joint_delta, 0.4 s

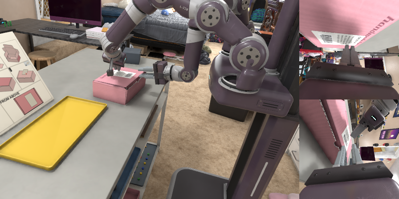R joints -53 37 45 99 64 -77 88, 449 4 913, 95 -18 -24, 24 -1 97, 20. L joints -5 55 7 79 -112 -48 44, 575 -10 910, 14 -70 -70, 99 8 12, 5. Torso joints 698. Base. Camera 186 912 1283, 20 -86 -47, -96 -28 10

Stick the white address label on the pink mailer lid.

R500500500500499500500500 L500482524534530512453502 B500500500
